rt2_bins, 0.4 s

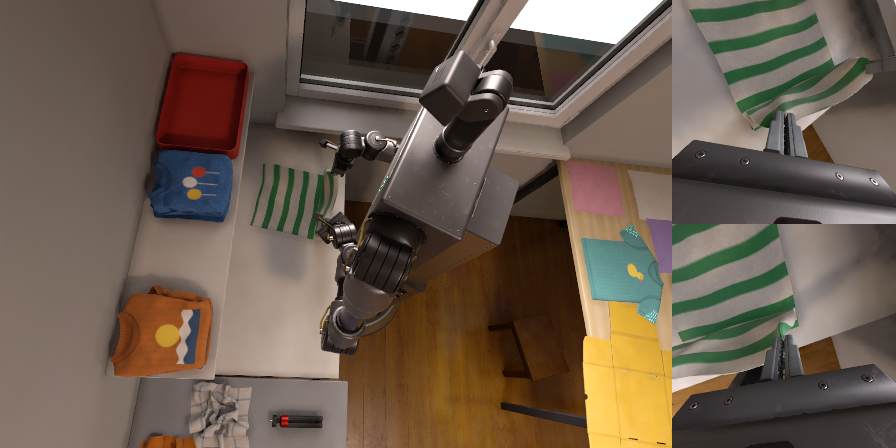R 299 -184 116, 13 4 -99, 23 -97 -1, 4. L 236 17 118, 37 -40 -84, -38 -89 25, 4. Base. Camera 172 513 1434, 2 -36 -93, -89 -42 14

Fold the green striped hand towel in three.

0 110 122 138 128 128 128 241 110 122 138 119 126 124 255 128 128 128
